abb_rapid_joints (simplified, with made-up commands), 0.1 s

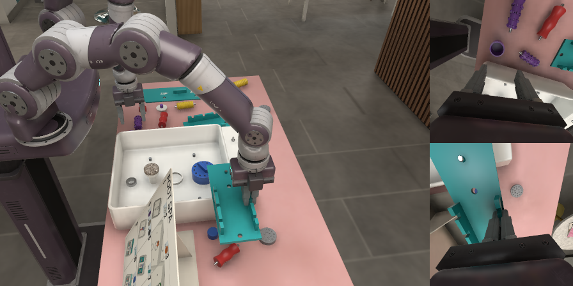R joints 18 49 18 66 0 47 71, 539 -346 973, 0 1 -100, 100 1 0, 8. L joints -26 13 56 122 -4 -10 -53, 226 106 912, -1 -1 -100, 99 12 -1, 61. Torso joints 803. Base. Camera 383 -887 1637, 10 75 -66, 99 -13 0
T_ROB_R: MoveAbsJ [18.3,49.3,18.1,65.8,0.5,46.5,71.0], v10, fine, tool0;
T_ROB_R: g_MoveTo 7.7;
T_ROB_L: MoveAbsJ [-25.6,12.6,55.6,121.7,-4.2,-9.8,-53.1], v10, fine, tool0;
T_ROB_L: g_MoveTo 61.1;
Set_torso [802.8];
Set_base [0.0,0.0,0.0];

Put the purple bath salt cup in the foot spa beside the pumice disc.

T_ROB_R: MoveAbsJ [18.3,49.7,17.8,65.8,0.4,46.8,71.0], v20, fine, tool0;
T_ROB_R: g_MoveTo 0.3;
T_ROB_L: MoveAbsJ [-22.2,13.4,59.8,121.0,-0.3,-14.4,-62.3], v200, fine, tool0;
Set_base [-0.1,0.0,0.0];
